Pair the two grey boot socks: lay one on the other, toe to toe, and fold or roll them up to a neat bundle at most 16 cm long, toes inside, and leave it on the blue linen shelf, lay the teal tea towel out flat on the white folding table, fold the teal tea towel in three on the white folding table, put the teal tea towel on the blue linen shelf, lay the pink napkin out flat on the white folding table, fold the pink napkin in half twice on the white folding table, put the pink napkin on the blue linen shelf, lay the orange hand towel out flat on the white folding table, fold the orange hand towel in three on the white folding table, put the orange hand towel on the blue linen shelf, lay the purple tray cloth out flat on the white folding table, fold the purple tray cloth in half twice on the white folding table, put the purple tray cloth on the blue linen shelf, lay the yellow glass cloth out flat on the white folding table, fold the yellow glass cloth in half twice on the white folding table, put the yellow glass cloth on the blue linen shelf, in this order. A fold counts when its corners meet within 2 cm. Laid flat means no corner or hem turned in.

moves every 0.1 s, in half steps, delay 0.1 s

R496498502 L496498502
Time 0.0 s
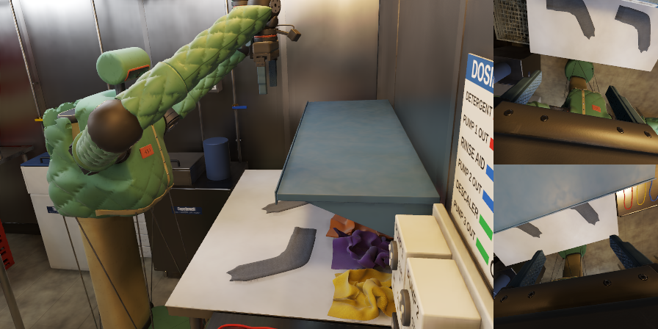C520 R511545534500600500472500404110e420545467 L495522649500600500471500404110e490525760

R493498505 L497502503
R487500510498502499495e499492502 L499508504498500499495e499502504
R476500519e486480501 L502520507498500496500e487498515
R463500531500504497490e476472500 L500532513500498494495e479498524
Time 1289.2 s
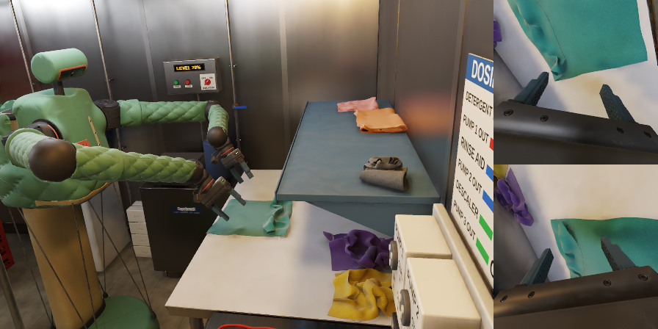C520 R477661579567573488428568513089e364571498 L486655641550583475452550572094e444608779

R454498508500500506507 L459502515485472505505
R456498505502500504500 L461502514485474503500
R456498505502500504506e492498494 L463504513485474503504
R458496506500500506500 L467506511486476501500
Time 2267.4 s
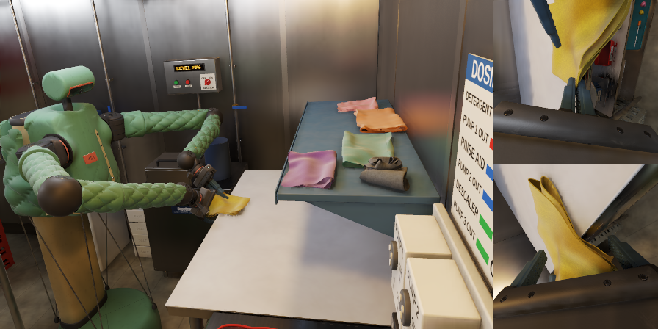C520 R459684632562562549452579462105e357602510 L459675655568563462445578530004e441623798

R492486503
R490486502
R490486502
R490486502
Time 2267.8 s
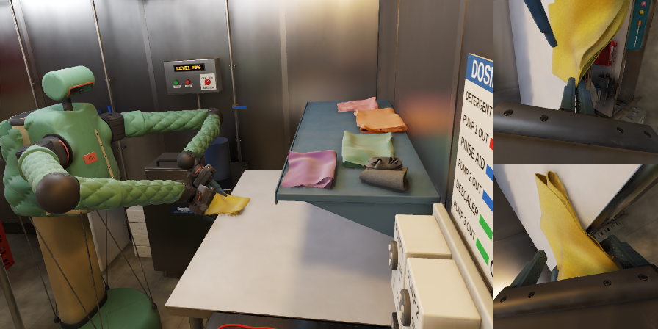C520 R458681632561562549452579461105e356600510 L459675655568563462445578530004e441623798

R492486501
R493486502
R493488502
R493488502
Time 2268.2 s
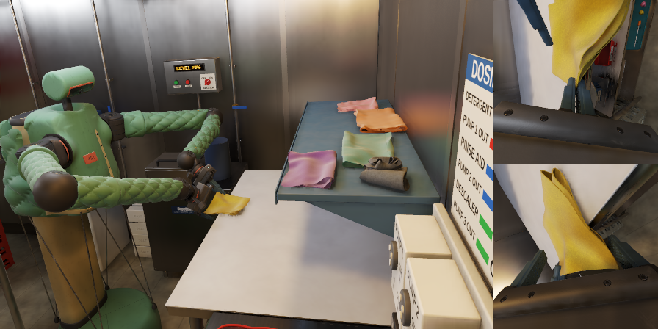C520 R456679632561562549452579461105e355598509 L459675655568563462445578530004e441623798

R493486499
R494486500
R494488500
R496490502
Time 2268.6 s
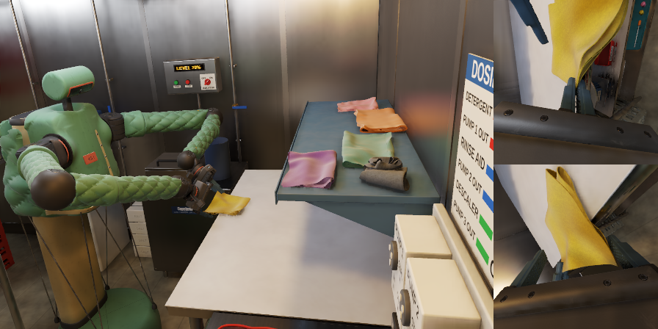C520 R455676632561562549452579461105e354597509 L459675655568563462445578530004e441623798

R497492500
R497494500
hold
hold
R496498502500500500495
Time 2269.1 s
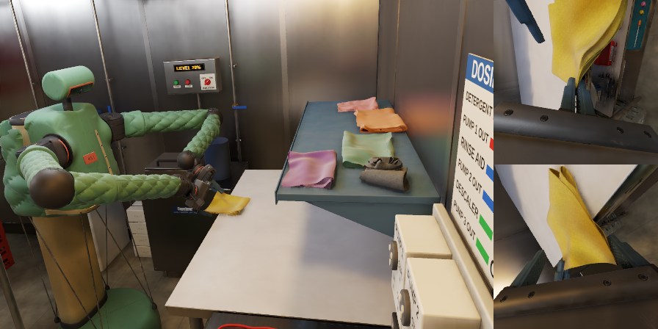C520 R455675632561562549452579461105e353595509 L459675655568563462445578530004e441623798

R494498500500500500485
R493500499
R491500498500502500490e503500503
R490498497
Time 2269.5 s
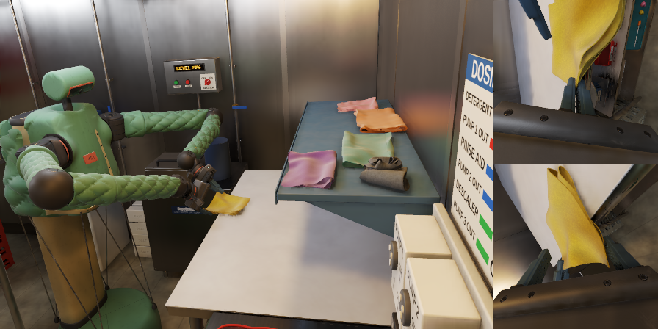C520 R454676632561562549452579461080e353596508 L459675655568563462445578530004e441623798

R491498498500500500492
R491498498
R491500498500500500492
R491500498
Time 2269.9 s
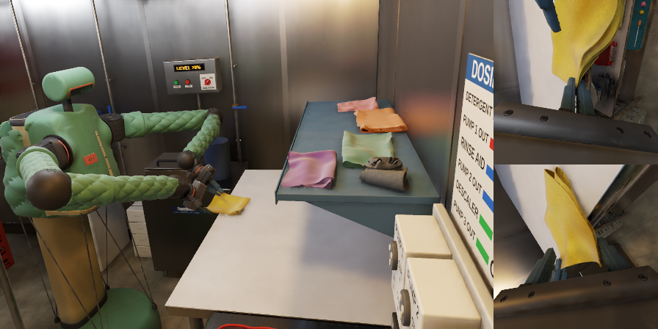C520 R453676631562562549452579462064e352596508 L459675655568563462445578530004e441623798

R493498496500500500494
R494498498
R496498499
R496500499500500500497
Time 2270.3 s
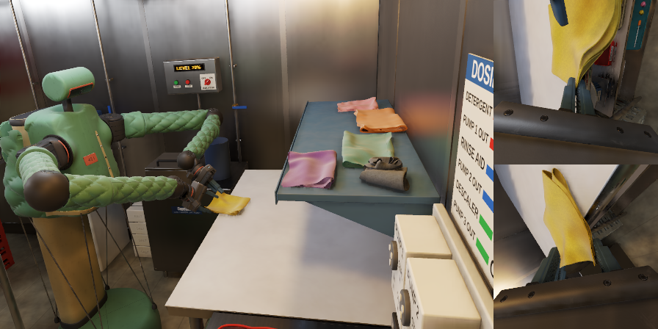C520 R452676631562562549452579462058e350596507 L459675655568563462445578530004e441623798

hold
R496498502
hold
hold
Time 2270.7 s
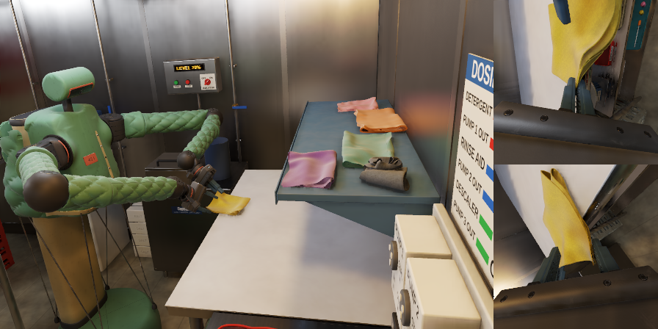C520 R451676630562562549451579462055e350597507 L459675655568563462445578530004e441623798

hold
R496500499500500500492
R494504498500500500480
R491506498
R491506498498500499474
R494506498
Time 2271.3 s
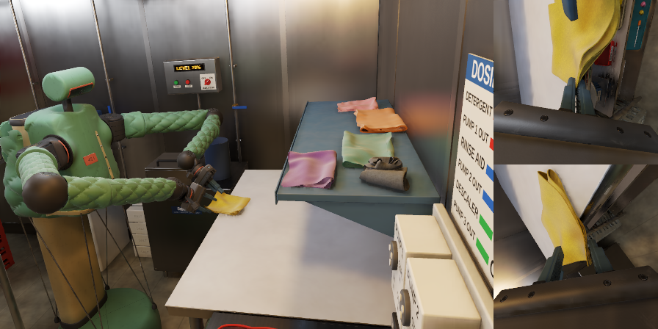C520 R451677630562562549451579462035e349598506 L459675655568563462445578530004e441623798

R496504499500500500496
R496504499
R494504498500500500495
R494502498
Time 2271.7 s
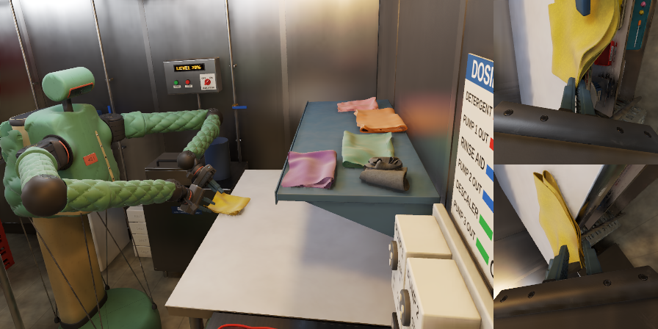C520 R450679629562562549452579461025e349599506 L459675655568563462445578530004e441623798

R496500499500500500497
R496502499
R496502499500500500497
hold
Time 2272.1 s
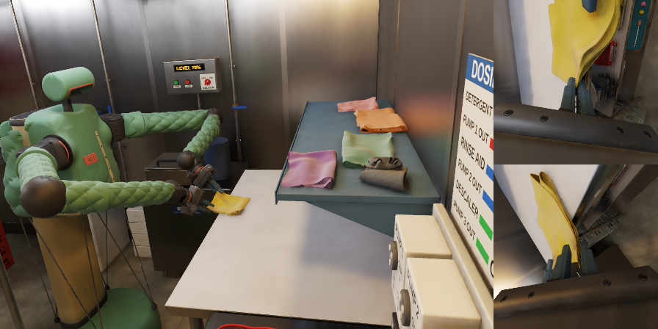C520 R449680629562562549452579461017e348600505 L459675655568563462445578530004e441623798

R497500500500500500496
R496502499
R496502499500500500497
R496502499
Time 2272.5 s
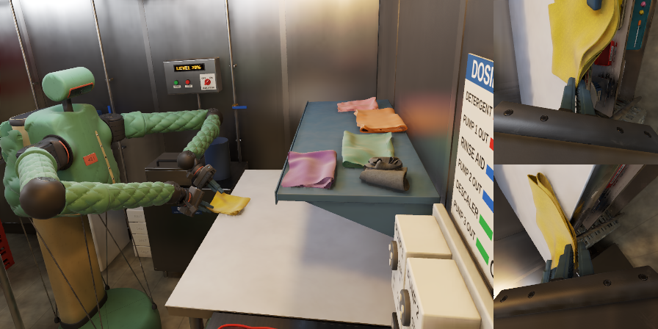C520 R449681628562562549451579462009e347601505 L459675655568563462445578530004e441623798

R496502499
R496502499
R496502499
hold
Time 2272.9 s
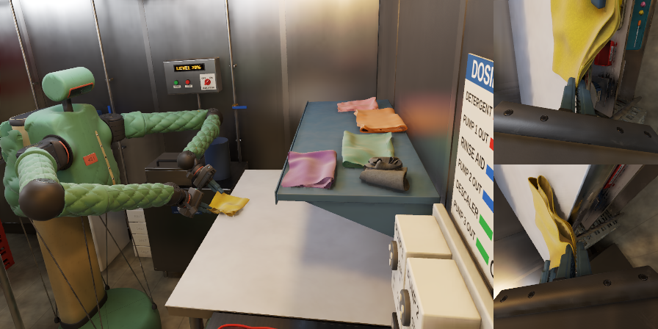C520 R448681628562562549452579462005e347602505 L459675655568563462445577530004e441623798

hold
hold
R497500500
hold
R497500500
